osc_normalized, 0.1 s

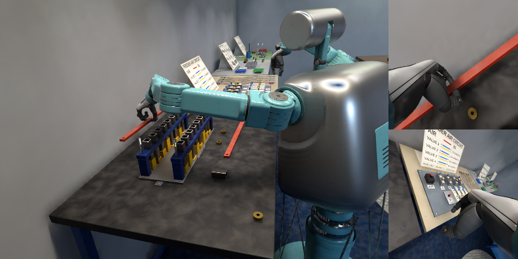R 519 -304 221, -1 0 -100, 94 -34 -1, 28, tips 15 17 124, 15 76 126, 6 44 74. L 697 390 91, 8 -10 -99, -81 -58 -1, 8, tips 18 -30 107, 18 -62 108, 6 -44 64. Base. Camera -343 810 502, 77 -50 -39, -57 -82 -8

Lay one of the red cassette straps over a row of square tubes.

[0.000, 0.000, 0.000, 0.000, 0.000, 0.000, 0.42, 0.000, 0.000, 0.000, 0.000, 0.000, 0.000, 0.000, 0.000, 0.000, -0.108, -0.009, 0.080, 0.000, 0.000, 0.000, 1.00, 0.000, 0.000, 0.000, 0.000, 0.000, 0.000, 0.000, -0.006, -0.003, 0.000, 0.000, 0.000]
